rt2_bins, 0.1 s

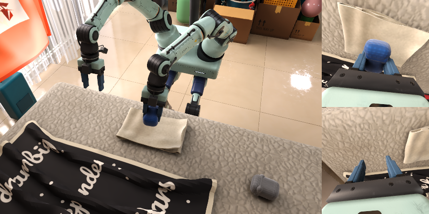R 488 -280 697, 21 2 -98, -6 100 0, 60. L 529 0 653, 23 -5 -97, -13 99 -8, 46. Camera 1129 247 1380, -65 -23 -72, -33 94 0

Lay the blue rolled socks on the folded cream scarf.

0 128 128 128 128 128 128 94 129 121 117 128 128 128 140
